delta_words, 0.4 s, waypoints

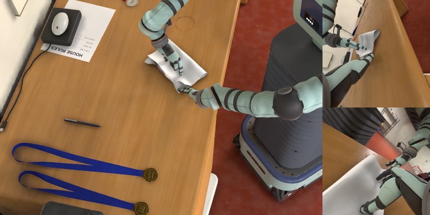R -45 1486 1022, 1 100 0, 63 0 -78, 49, tips 13 -3 104, 13 81 105, 6 37 62. L 19 1503 843, -26 94 -20, 45 -7 -89, 25, tips 47 -87 63, 23 -120 81, 3 -128 87. Camera 2253, -5 87 49, 100 6 0

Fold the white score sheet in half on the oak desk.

R left 7 down 1 near 6 tipaway 0 close 1t500501500i500500500m500500500 L right 0 tipaway 0 open 1t500500500i499500500m501497496
